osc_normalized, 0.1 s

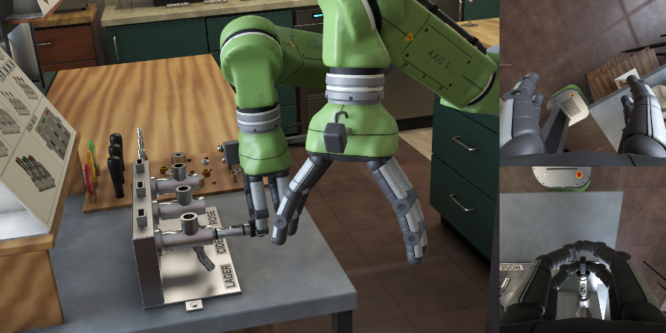R 468 144 85, -4 1 -100, -1 100 1, 0, tips 18 -4 145, 18 5 145, -18 9 146, -18 -10 146. L 422 360 168, 11 16 -98, 84 -54 0, 126, tips 18 74 147, 18 -74 147, -18 -74 147, -18 74 147. Base. Camera 607 924 501, -13 -92 -38, -98 17 -7

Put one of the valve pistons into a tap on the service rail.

[0.012, 0.002, 0.002, 0.000, 0.000, 0.000, 1.00, 0.000, 0.000, 0.000, 0.000, 0.000, 0.000, 0.000, 0.000, 0.000, 0.000, 0.000, 0.000, 0.000, 0.000, 0.000, 0.000, 0.000, 0.000, -1.00, 0.000, 0.000, 0.000, 0.000, 0.000, 0.000, 0.000, 0.000, 0.000, 0.000, 0.000, 0.000, 0.000, 0.000, 0.000]
